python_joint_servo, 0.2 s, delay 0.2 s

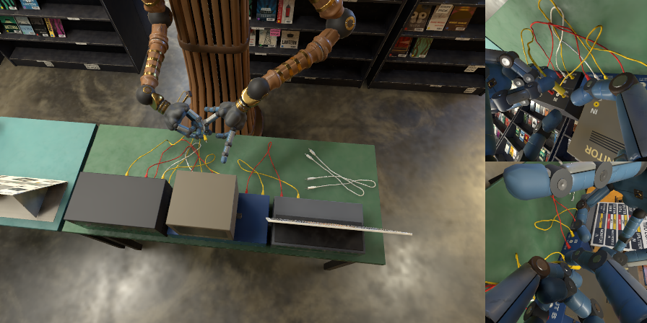R joints 10 -18 -12 108 61 -68 -21, 498 46 974, 35 85 -40, 87 -13 48, 0, tips 0 17 153, 10 0 179, 0 -24 111, -10 0 179. L joints 89 49 -129 121 48 -39 -27, 517 93 1000, 38 -64 -67, -17 66 -73, 25, tips 0 23 163, 144 0 160, 0 -22 163, -143 0 160. Torso joints 588. Base. Camera 1104 308 2061, -41 -7 -91, -10 99 -3
right.servo_j([0.166, -0.311, -0.215, 1.878, 1.059, -1.179, -0.369])
right.gripper.move(0.000)
right.move_thumb(0.000, 0.017, 0.153)
right.move_index(0.010, 0.000, 0.179)
right.move_middle(0.000, -0.024, 0.111)
right.move_ring(-0.010, 0.000, 0.179)
left.servo_j([1.547, 0.857, -2.245, 2.104, 0.840, -0.676, -0.477])
left.gripper.move(0.025)
left.move_thumb(0.000, 0.023, 0.163)
left.move_index(0.144, 0.000, 0.160)
left.move_middle(0.000, -0.022, 0.163)
left.move_ring(-0.143, 0.000, 0.160)
torso.move(0.588)
base.move(0.000, 0.000, 0.000)

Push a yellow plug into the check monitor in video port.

right.servo_j([0.165, -0.310, -0.217, 1.878, 1.057, -1.177, -0.367])
right.move_thumb(0.000, 0.019, 0.151)
right.move_index(-0.005, -0.001, 0.169)
right.move_middle(0.000, -0.026, 0.113)
right.move_ring(0.006, 0.000, 0.169)
left.servo_j([1.548, 0.860, -2.246, 2.103, 0.844, -0.672, -0.480])
left.gripper.move(0.026)
left.move_thumb(0.000, 0.022, 0.162)
left.move_index(0.147, 0.000, 0.157)
left.move_middle(0.000, -0.022, 0.162)
left.move_ring(-0.146, 0.000, 0.157)
base.move(0.000, 0.003, 0.000)
